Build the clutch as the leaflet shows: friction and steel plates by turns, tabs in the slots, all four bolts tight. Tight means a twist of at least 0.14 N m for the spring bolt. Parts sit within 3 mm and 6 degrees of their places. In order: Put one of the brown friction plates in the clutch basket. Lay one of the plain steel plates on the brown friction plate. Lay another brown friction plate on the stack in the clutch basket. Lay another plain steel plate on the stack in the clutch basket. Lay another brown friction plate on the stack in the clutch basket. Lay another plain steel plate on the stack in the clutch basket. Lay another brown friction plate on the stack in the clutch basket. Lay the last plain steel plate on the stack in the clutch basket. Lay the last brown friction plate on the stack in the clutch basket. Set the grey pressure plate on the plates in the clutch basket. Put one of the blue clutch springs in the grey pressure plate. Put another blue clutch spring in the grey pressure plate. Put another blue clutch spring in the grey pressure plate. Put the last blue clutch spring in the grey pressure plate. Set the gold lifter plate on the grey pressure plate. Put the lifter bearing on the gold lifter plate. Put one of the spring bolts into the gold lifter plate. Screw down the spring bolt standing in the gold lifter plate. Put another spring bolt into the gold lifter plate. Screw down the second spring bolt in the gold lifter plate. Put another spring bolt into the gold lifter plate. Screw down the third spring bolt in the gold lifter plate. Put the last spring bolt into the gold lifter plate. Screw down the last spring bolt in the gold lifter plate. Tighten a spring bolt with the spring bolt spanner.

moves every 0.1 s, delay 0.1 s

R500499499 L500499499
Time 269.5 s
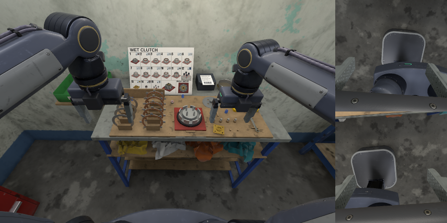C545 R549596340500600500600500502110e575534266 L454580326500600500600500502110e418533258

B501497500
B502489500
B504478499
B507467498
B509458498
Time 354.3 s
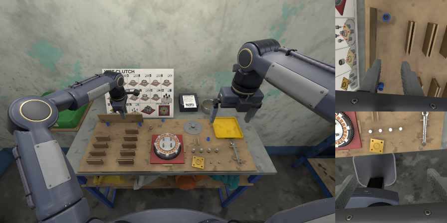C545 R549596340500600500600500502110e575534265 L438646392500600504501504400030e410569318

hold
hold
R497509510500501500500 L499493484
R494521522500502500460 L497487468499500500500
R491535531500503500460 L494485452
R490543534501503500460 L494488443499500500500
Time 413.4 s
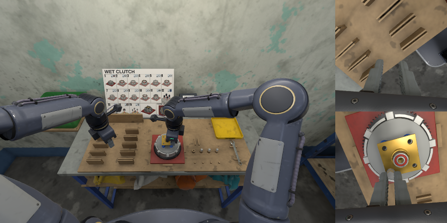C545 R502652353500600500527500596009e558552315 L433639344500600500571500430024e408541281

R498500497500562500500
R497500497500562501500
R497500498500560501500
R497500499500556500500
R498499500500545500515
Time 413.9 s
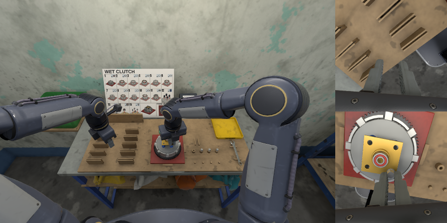C545 R501652351500600500596500528009e550547311 L433639344500600500571500430024e408541281

R499499500501528500505
R500499500501506500500
R502499499500478500500
R504500499500453500500
R504500499500441500500
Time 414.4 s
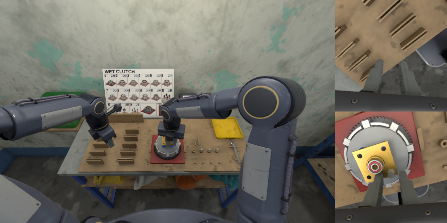C545 R501652351500600500599500488020e547546309 L433639344500600500571500430024e408541281

R504499500500439500500e520511511
R504499501500437500500
R504500502500439500500
R502500502500439500500
R502500502500438500500
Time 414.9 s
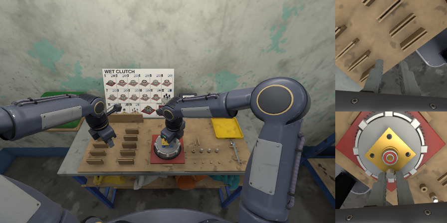C545 R502652352500600500566500575014e556551314 L433639343500600500571500430024e408541280

R501499502501446500500
R501499502501455500486
R500499501500473500500
R500500500500489500500
hold
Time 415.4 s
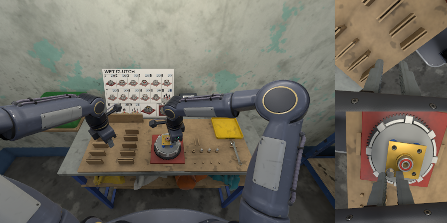C545 R502652354500600500477500597014e562556318 L433639343500600500571500430024e408541280

hold
hold
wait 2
R501499498500525500500
R501499496500550500500e491491494
R500499496500561500500e488489492
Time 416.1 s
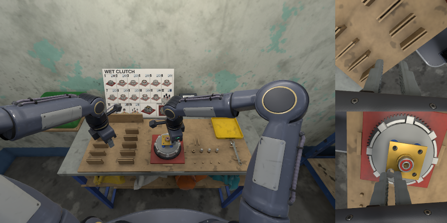C545 R502652353500600500485500599009e561555317 L433639344500600500571500430024e408541281

R499499496500562500500e486489491
R498499496500562500500e484489491
R498499497500561500500e484490491
R497499497500563500500
R497499498500561500500
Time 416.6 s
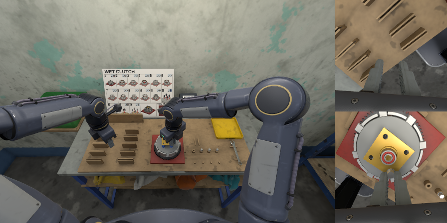C545 R502652352500600500581500559009e554549313 L433639344500600500571500430024e408541281

R497499499500555500500
R498499500501545500515
R499499500501527500505
R500499500500507500500
R502499499500478500500
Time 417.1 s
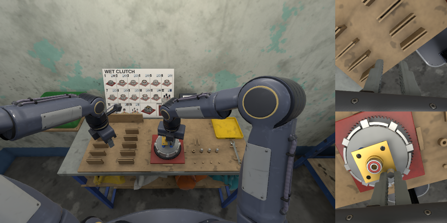C545 R500652352500600500597500476014e546546309 L433639344500600500571500430024e408541281

R504500498500453500500
R505500499500441500500e520509510
R504500500500439500500e521511511
R504499501500438500500
R503499501500438500500
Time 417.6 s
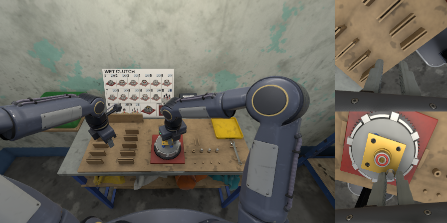C545 R502652352500600500592500540014e553549312 L433639344500600500571500430024e408541280

R502499502500438500500
R502500503500439500500
R501500503500445500500
R501500502500455500486
R500499500501473500500
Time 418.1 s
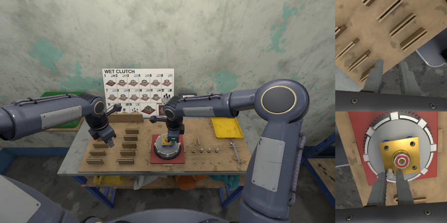C545 R502652353500600500497500600014e560554317 L433639343500600500571500430024e408541280

R500499499501493500500
R501500497500523500500
R501500496500548500500
R500500496500559500500e489490493
R499500496500561500500
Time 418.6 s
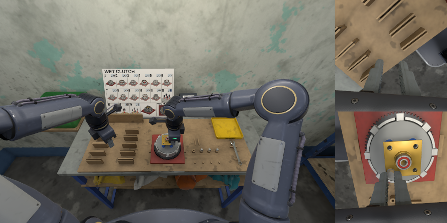C545 R502652353500600500496500600009e559553316 L433639343500600500571500430024e408541280

R499500496500562500500
R498500497500563500500
R497499497500561500500
R497499498500560500500
R497499499501554501500
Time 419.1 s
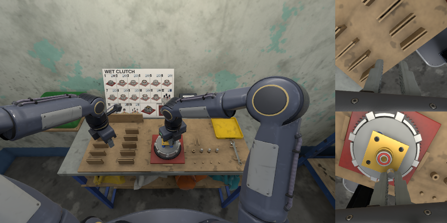C545 R501652352500600500592500538009e552548312 L433639344500600500571500430024e408541281

R498499499501545501514
R499499500500527500505
R500499499500506500500
R502499499500478500500
R504500499500453500500e517507509
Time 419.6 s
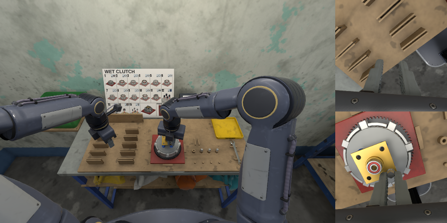C545 R500652351500600500597500477017e546546309 L433639344500600500571500430024e408541281

R505500500500440500500e521510511
R505500500500437500500
R503499501500438500500
R502499501500439500500
R502500502500439500500
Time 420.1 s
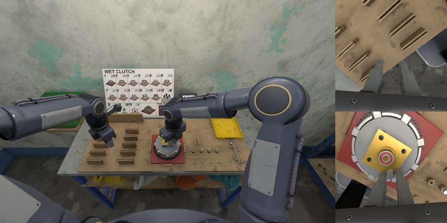C545 R502652352500600500580500560014e555550313 L433639343500600500571500430024e408541280

R502500503501440500500
R502499503501445500500
R501499501500455500486
R500499500500472500500e507509507
hold
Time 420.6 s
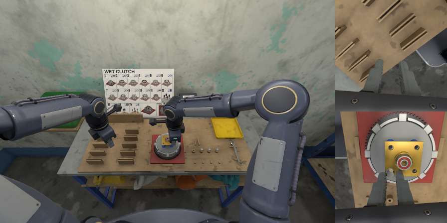C545 R503652353500600500483500598014e561555317 L433639343500600500571500430024e408541280

R501500499500498500500
hold
hold
hold
hold
R501500498500525500500
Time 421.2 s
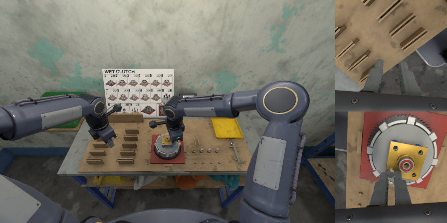C545 R502652353500600500473500596009e562556318 L433639344500600500571500430024e408541281

R501500496500550500500
R500500496500561500500
R499500496500561500500
R498500496500561500500
R498500497500563500500
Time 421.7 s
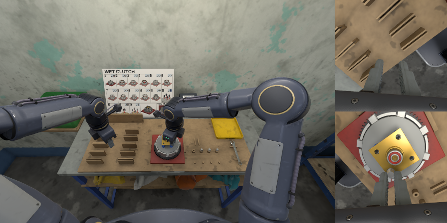C545 R502652352500600500558500582009e557551315 L433639344500600500571500430024e408541281

R497500497500562500500e485492493
R497500498500561500500
R497500499500554500500
R498500500500546500515
R499500500500527501505
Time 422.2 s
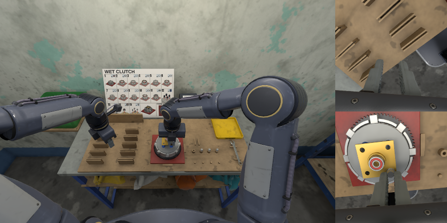C545 R501652351500600500600500491009e549547310 L433639344500600500571500430024e408541281

R500500500501507501500
R502500499501477500500
R503500499500453500500
R505500500500440500500
R505499500500437500500
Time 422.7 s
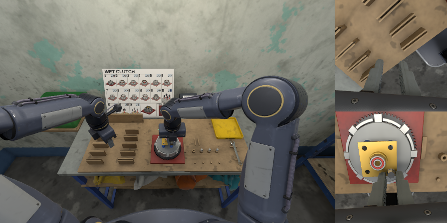C545 R501652351500600500598500518014e549547310 L433640344500600500571500430024e408541281

R504499500500438500500
R503499501500438500500e517513511
R502500503500438500500
R502500503501440500500
R501499502501446500500
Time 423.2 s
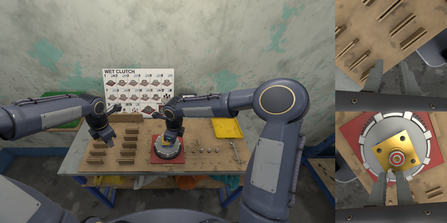C545 R502652353500600500527500596014e558552315 L433639343500600500571500430024e408541280

R500499501500455499486
R500499501500472500500
R500500500500493500500
R501500498501522500500
R500499496500547500500e492492494
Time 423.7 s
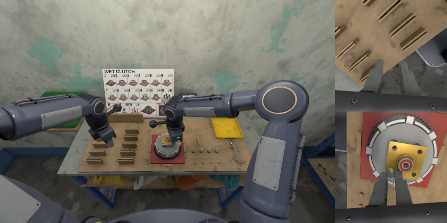C545 R502652354500600500475500597011e562556318 L433639343500600500571500430024e408541280

R500499496500560500500e489490492
R499499496500563500500e487489491
R498499496501563500500e485488491
R497499497501562500500
R497499498500562501500
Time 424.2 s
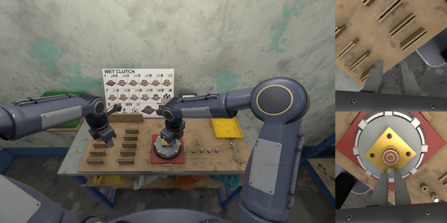C545 R502652352500600500567500575009e556551314 L433639344500600500571500430024e408541281

R497499498500562501500
R497499499500554500500
R498499500501544500514
R499499500501527500505
R500499500500507501500
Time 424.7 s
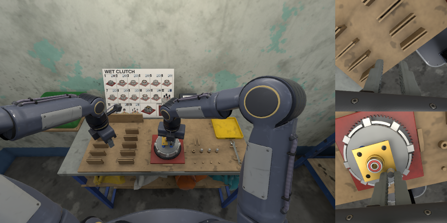C545 R500652351500600500599500484009e547546310 L433639344500600500571500430024e408541281

R502499500500477500500
R504499499501453500500
R505500499500441500500
R504499500500437500500
R503500501500438500500e519512511
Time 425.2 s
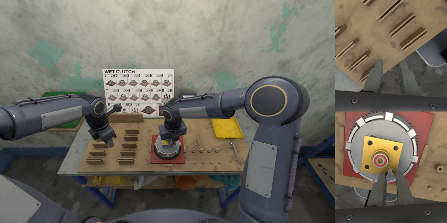C545 R501652352500600500596500529014e551548311 L433639344500600500571500430024e408541281

R503500501500439500500
R503500502500439500500
R502499502501440500500
R501499502501446500500
R501499502500454499486
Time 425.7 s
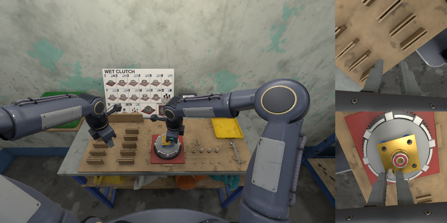C545 R502652353500600500517500599014e560553316 L433639343500600500571500430024e408541280

R500499501500473499500
R500500500500490500500
hold
hold
hold
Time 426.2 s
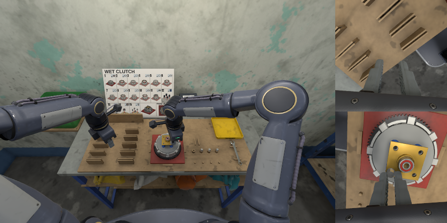C545 R502652354500600500473500596009e562556318 L433639344500600500571500430024e408541281

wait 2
R501499498501524500500
R501499496501549500500e492491494
R500499496500562500500e489489492
R499499496500562501500
R498499496500562500500
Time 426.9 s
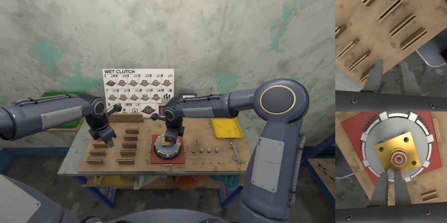C545 R502652352500600500539500592009e559553316 L433639344500600500571500430024e408541281

R498499497500562500500
R497499497500562500500
R497499498500561501500
R497499499501555501500
R498499499501546500514
